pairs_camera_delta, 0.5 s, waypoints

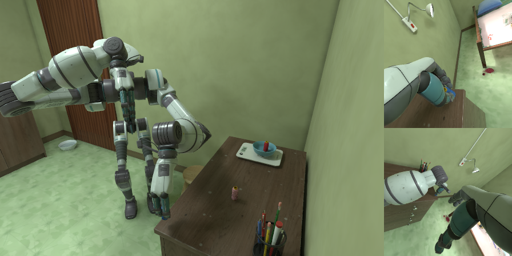R -254 -73 854, 1 91 41, 29 39 -87, 119, tips 21 -14 152, 30 130 154, 6 130 155. L -97 268 698, 1 91 42, -4 -41 91, 13, tips 22 -38 153, 30 -71 155, 6 -72 155. Camera 610, -1 -91 -41

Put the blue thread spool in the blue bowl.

R: position x=+0 y=+0 z=+0 | L: position x=+46 y=-95 z=+9 rotation rx=-0.3 ry=-2.2 rz=-1.1 grip=-13 thumb thumb_x=+0 thumb_y=-7 thumb_z=-1 index index_x=+0 index_y=+3 index_z=-1 middle middle_x=+0 middle_y=+4 middle_z=-2
